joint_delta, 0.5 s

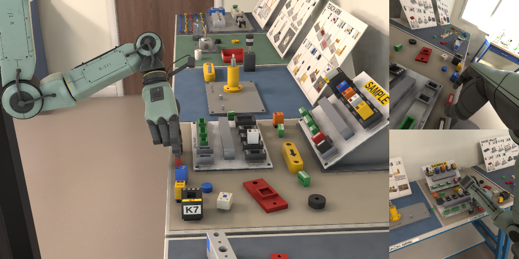R joints -21 -11 122 -41 -107 96, 432 -13 47, 21 2 -98, 9 -100 0, 31, tips 19 21 149, 20 91 150, 8 52 90, -13 49 79. Torso joints 730. Base. Camera 603 -1085 595, -11 90 -42, 99 11 -3

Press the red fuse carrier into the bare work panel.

R500490467508532529499t500500500i500499500m500500501r500499501 B500500500
